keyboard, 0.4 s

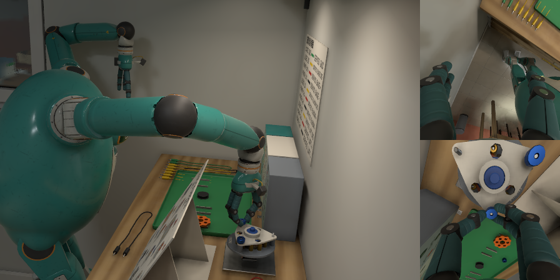R 133 593 1120, 0 100 0, -86 0 -51, 11, tips 0 -14 145, 12 15 146, -12 13 146. L -315 392 1761, 0 100 0, 34 0 -94, 126, tips 0 75 145, 12 -74 147, -12 -74 147. Base. Camera 691, 2 31 95, 100 -7 0

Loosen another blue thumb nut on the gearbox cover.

R> a2 w1 q48 x11
